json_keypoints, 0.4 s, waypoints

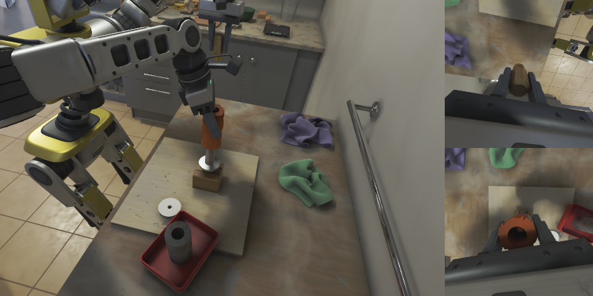R 463 -77 213, 35 12 -93, 33 -94 0, 51. L 386 171 298, 0 0 -100, -100 -2 0, 31. Base. Camera 594 -552 572, -17 73 -66, 95 29 8
{"right": {"points": [421.1, -91.9, 323.8, 451.6, -43.5, 212.5, 475.4, -110.7, 212.6]}, "left": {"points": [385.9, 170.5, 418.2, 360.5, 170.1, 298.3, 411.3, 171.0, 298.2]}, "base": [0.0, 0.0, 0.000]}

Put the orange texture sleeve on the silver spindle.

{"right": {"points": [420.5, -92.0, 273.0, 452.4, -47.6, 161.6, 473.3, -106.6, 161.7]}, "left": {"points": [385.8, 170.4, 418.4, 364.9, 170.1, 298.4, 406.7, 170.9, 298.4]}, "base": [-0.2, 0.0, 0.000]}
